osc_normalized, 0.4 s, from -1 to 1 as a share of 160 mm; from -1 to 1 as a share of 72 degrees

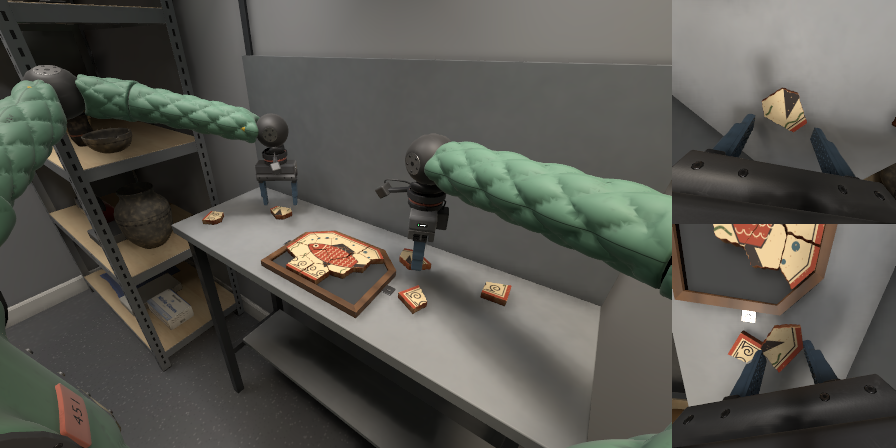R 709 -165 887, 0 0 -100, 93 37 0, 52. L 754 302 860, 0 0 -100, -58 81 0, 78. Base. Camera 186 -370 1286, 67 54 -51, 62 -79 -2

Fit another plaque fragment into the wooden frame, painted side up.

[-0.173, 0.279, -0.051, 0.000, 0.000, -0.560, 0.23, 0.000, 0.002, -0.001, 0.000, 0.000, 0.000, -0.42, 0.000, 0.000, 0.000]
